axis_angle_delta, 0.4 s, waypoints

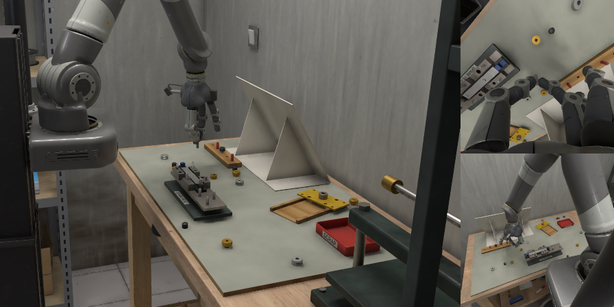R 439 304 146, 5 7 -100, 56 83 9, 2, tips 0 -14 175, 30 95 176, 0 11 178, -30 95 176. Base. Camera 54 -1498 707, 25 91 -32, 97 -25 3

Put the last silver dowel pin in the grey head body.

position: -2.6 -10.0 0.6; rotation: 0.01 0.05 -1.00 11.8; gripper: 0.0; thumb: 0.0 1.1 -0.5; index: 0.0 0.0 0.0; middle: 0.0 -1.8 -0.8; ring: 0.0 0.0 0.0
